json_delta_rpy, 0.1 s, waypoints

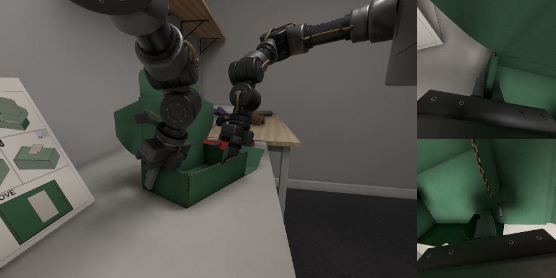R 472 -36 824, 7 30 -95, -16 -94 -31, 0. L 590 154 827, 45 -4 -89, -16 -99 -4, 10. Base. Camera 226 538 1052, 47 -85 -22, -87 -49 1

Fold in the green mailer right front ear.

{"right": {"position": {"x": 10.6, "y": -41.5, "z": 5.1}, "rotation": {"roll": -2.3, "pitch": -3.9, "yaw": -1.1}}, "left": {"position": {"x": 3.6, "y": -0.5, "z": -11.7}, "rotation": {"roll": 0.9, "pitch": -3.0, "yaw": -0.6}, "grip": 0.06}, "base": {"forward": 0.0, "left": 0.0, "turn_left": 0.1}}
